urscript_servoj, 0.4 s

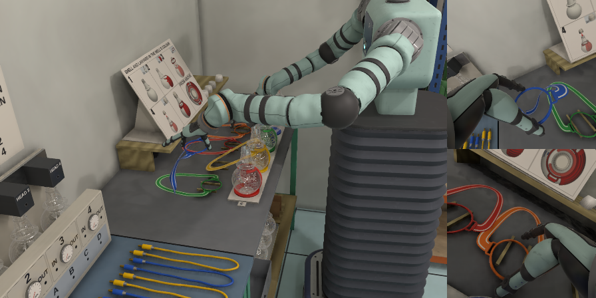R joints 27 44 -47 82 41 -42 72, 507 -232 820, 3 33 -94, 99 -14 -1, 81, tips 13 -12 103, 18 88 105, 4 132 82. L joints 43 68 -47 87 89 -47 47, 560 328 1016, 3 -37 -93, -100 -5 -1, 81, tips 15 -2 106, 23 -81 107, 3 -129 85. Torso joints 360. Base. Camera 261 1410 1596, 18 -87 -47, -98 -18 -5
servoj([0.4698, 0.7594, -0.8213, 1.4351, 0.7202, -0.7338, 1.2514]) # right
rq_move(0) # right
set_thumb([0.013, -0.012, 0.103]) # right
set_index([0.018, 0.088, 0.105]) # right
set_middle([0.004, 0.132, 0.082]) # right
servoj([0.7547, 1.1904, -0.8189, 1.5154, 1.5517, -0.8147, 0.8158]) # left
rq_move(0) # left
set_thumb([0.015, -0.002, 0.106]) # left
set_index([0.023, -0.081, 0.107]) # left
set_middle([0.003, -0.129, 0.085]) # left
set_torso([0.360])
set_base([0.000, 0.000, 0.0000])

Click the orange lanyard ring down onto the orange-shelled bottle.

servoj([0.4663, 0.7442, -0.8243, 1.4081, 0.7033, -0.7122, 1.2419]) # right
set_thumb([0.010, -0.008, 0.104]) # right
set_index([0.018, 0.090, 0.105]) # right
set_middle([0.003, 0.132, 0.082]) # right
rq_move(15) # left
set_thumb([0.015, -0.010, 0.107]) # left
set_index([0.022, -0.074, 0.108]) # left
